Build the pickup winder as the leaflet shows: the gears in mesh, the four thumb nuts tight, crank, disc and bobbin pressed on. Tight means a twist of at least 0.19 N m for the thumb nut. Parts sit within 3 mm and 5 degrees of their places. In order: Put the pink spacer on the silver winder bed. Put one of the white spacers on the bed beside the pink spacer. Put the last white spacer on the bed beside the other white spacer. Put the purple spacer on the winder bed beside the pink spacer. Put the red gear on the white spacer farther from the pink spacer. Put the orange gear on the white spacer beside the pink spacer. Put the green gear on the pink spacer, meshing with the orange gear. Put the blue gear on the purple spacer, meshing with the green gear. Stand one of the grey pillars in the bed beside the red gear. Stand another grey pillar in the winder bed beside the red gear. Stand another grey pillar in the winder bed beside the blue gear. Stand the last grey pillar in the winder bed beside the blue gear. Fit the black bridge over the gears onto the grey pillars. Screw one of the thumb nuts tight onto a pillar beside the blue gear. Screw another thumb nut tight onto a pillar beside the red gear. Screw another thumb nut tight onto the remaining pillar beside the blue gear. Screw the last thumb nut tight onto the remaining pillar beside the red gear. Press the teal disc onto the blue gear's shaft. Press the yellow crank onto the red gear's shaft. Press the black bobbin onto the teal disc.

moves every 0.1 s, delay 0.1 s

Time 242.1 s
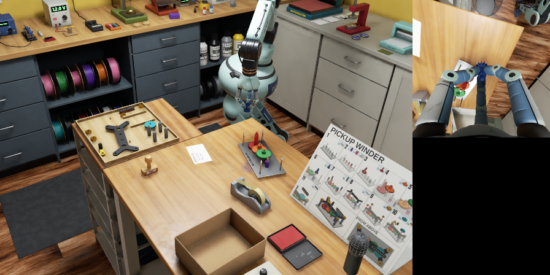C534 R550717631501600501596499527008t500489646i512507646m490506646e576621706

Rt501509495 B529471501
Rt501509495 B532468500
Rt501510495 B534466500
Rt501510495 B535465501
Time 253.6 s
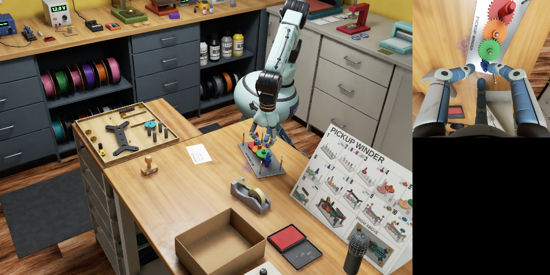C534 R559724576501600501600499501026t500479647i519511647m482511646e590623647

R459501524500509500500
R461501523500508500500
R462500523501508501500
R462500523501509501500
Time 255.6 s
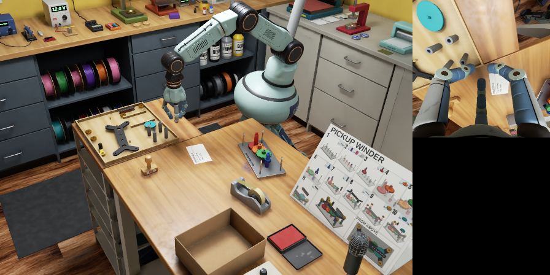C534 R471729627502600501594499465026t500479647i519511647m482511646e540634667

R462505522
R476507513
R490509504
R497510499
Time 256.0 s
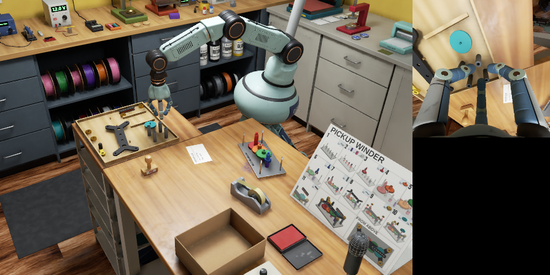C534 R456731636502600501594499465026t500479647i519511647m482511646e530644671

R498509499
R499507500
R500504500
R500502499
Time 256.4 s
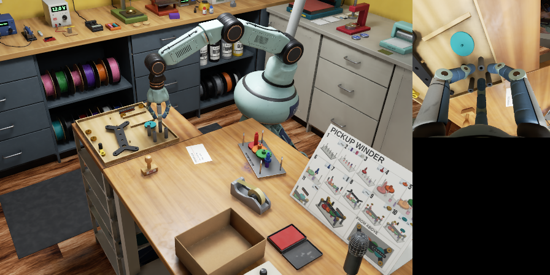C534 R455735636501600501594499465026t500479647i519511647m482511646e529646671

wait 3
R500500500
hold
hold
R500501500
R501502500
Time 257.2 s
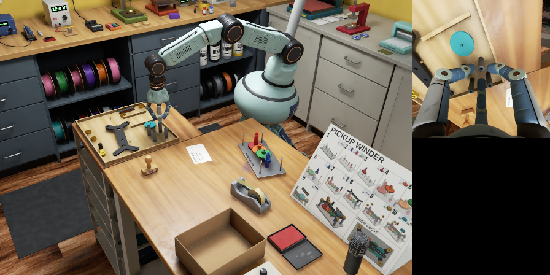C534 R454736636501600501594499465026t500479647i519511647m482511646e529647671

R501503499
R501503499
R501505500
R500507501
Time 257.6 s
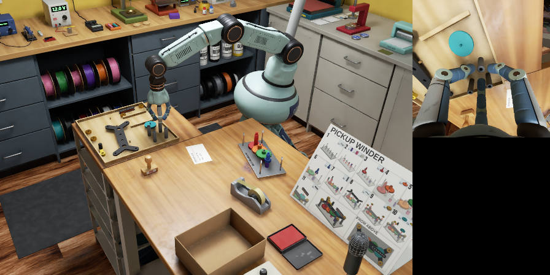C534 R455737635501600501594499465026t500479647i519511647m482511646e529647670

R500509500
R500510499
R500511499
R501510500
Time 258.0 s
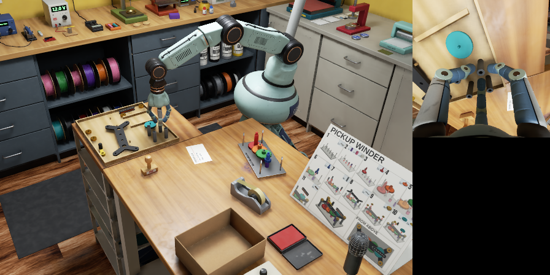C534 R455740635501600501594499465026t500479647i519511647m482511646e528648670

R501506500
hold
hold
hold
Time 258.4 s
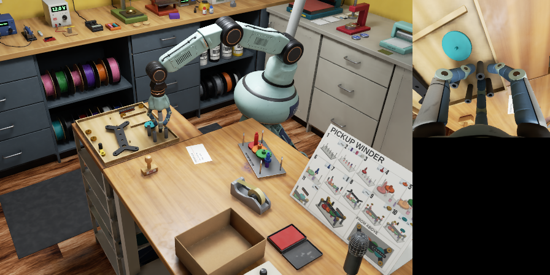C534 R455743635501600501594499465026t500479647i519511647m482511646e528650670

Rt500506500i495497500m503498501
hold
Rt500506499i495497499m504497500
Rt500506500i495497500m505497500
Rt500505500i495497500m505497500
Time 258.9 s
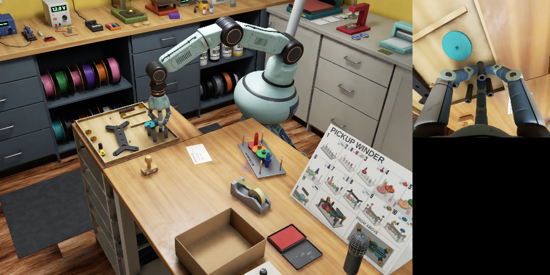C534 R455743635501600501594499465014t500486647i513508647m486508647e528650670

Rt500505500m505497500
Rt500503498i495497497m505497497
Rt500508495i489494493m511493493
Rt500512493i484491489m517490489
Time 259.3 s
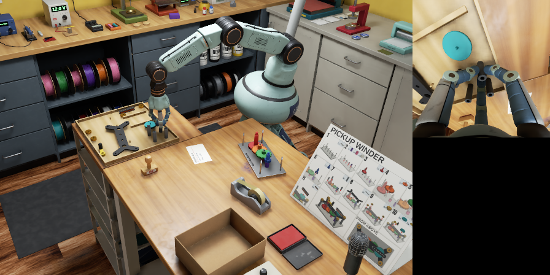C534 R455743635501600501594499465011t500487647i512507647m487508647e528649670

Rt500513493
hold
R500498500m517491489
R500494501
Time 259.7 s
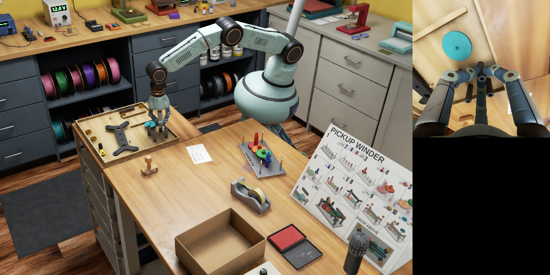C534 R455743635501600501594499465009t500488646i511506646m488507647e528650670

R499488501i485493491
R499482500
R499478500
R499477500m516490490
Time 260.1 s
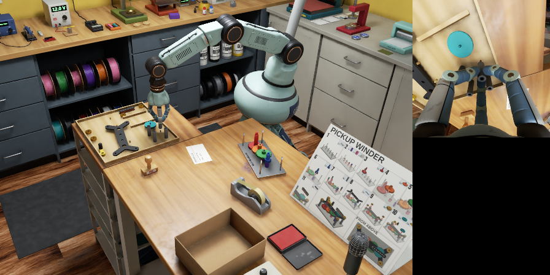C534 R455736636501600501594499465009t500488646i511506646m488507646e529646671

R506477499
R517476496
R524476494
R525476493
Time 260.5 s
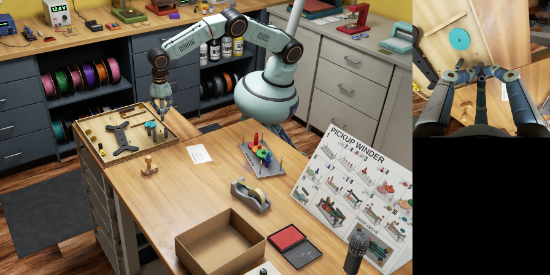C534 R461725634501600501594499465009t500488646i511506646m488507646e535637671

R528482491500499500500
R537490488500496499500
R546496486500494499500
R548499485500493500500
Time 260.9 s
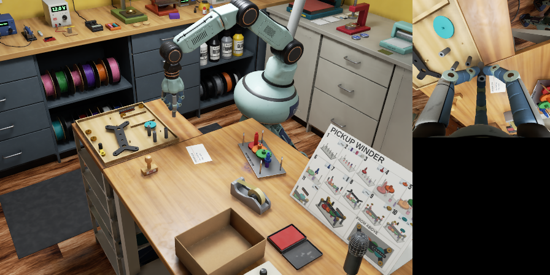C534 R476720629501600500595499470009t500488646i511506646m488507646e546626669

R548500485500494500500
R548500484500494499500
R549499484500493499500
R548498484500493499500
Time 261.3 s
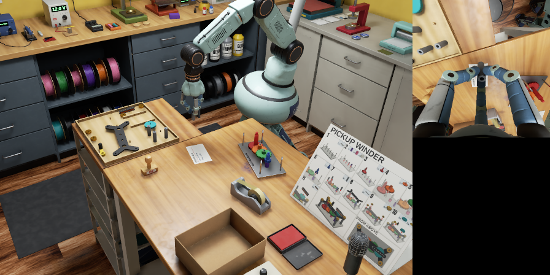C534 R495720624500600500598500478009t500488646i511506646m488507646e557619667

R547498484500494499500i485494491
R548499484500494499500
R548499484500493500500
R548499484500493500500
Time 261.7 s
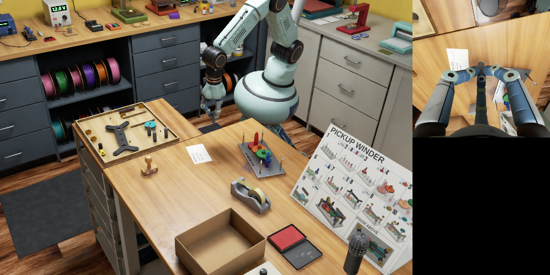C534 R516720617501600500599499488009t500488646i511506646m488507646e570613666

R548499484500494499500
R549499485500494499500
R540501488500495499500
R526504492
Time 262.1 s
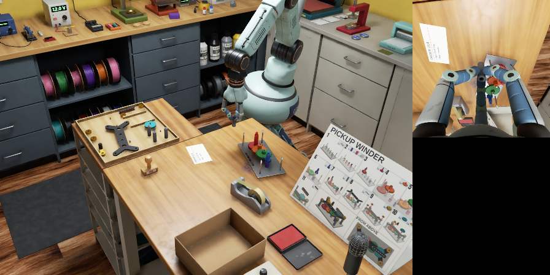C534 R538719610500600500600500498009t500488646i511506646m488507646e584608665

R516506495
R513506496
R511505497
R505504498i485495492
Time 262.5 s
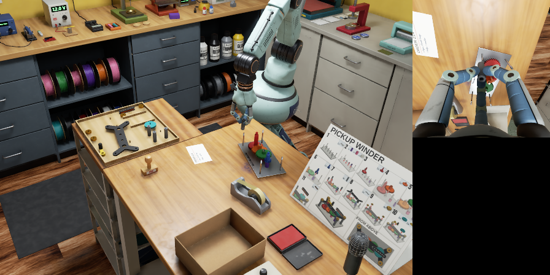C534 R544722608501600501600499498009t500488646i511506646m488507646e587609664

R500503500
R499502501
R500501501
hold
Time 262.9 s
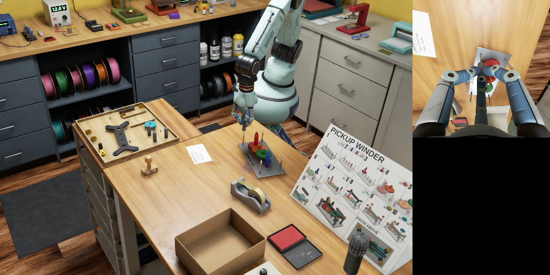C534 R545723608501600500600499498009t500489646i510506646m487507646e587609664

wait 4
R500501500
R499502500499500499500
R499503500499500498500
R499503501498500498500
R499504501498500498500
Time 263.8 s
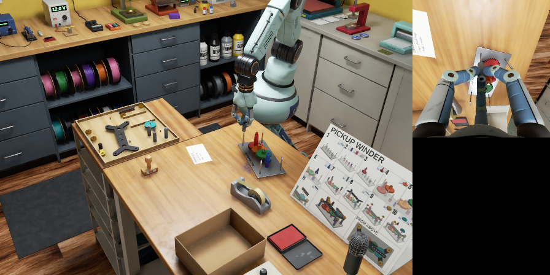C534 R545724608503600500600497498009t500489646i510506646m487507646e586609664

R499504501498500498500
hold
R500501500499500499500
hold
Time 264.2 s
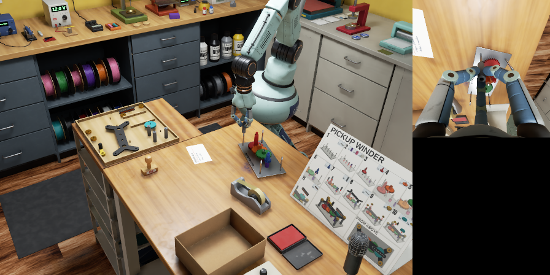C534 R544725609505600497600495498009t500489646i510506646m487507646e585609664

hold
R501501500
R501502501
R501503501
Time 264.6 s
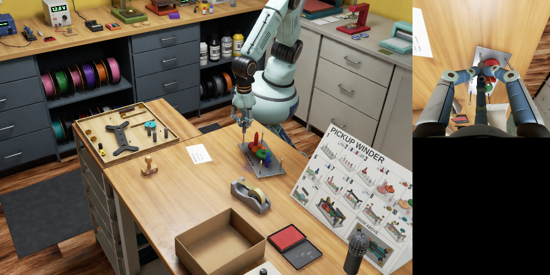C534 R545725609506600497600494498009t500489646i510506646m487507646e585609664

R500503500
R500503500
R500503500
R500503500
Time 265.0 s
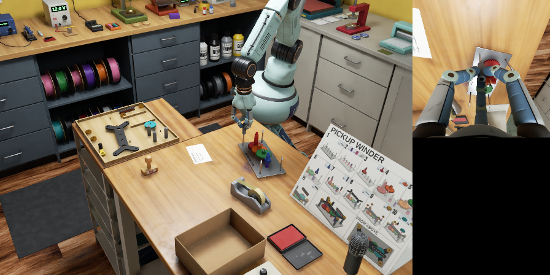C534 R545727609506600497600494498009t500489646i510506646m487507646e584610663

R500503500
R500503500t499512493i486495492m517490489
R500503500
R500503500
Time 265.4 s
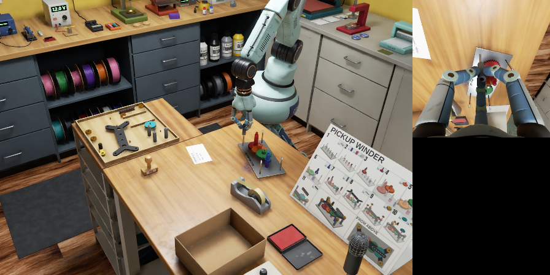C534 R545728609506600497600494498009t500489646i510507646m487507646e584610663

R501503500t499511494i486494493
hold
hold
hold
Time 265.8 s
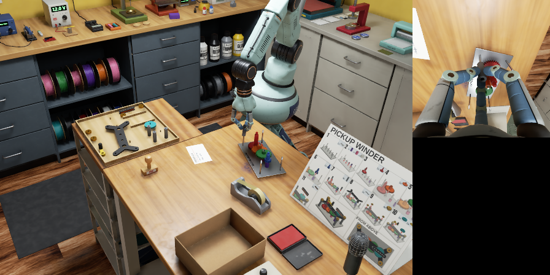C534 R545729609506600497600494498009t500489646i510507646m487507646e584611662

R500502500
R500504500
R500505500
R500505500
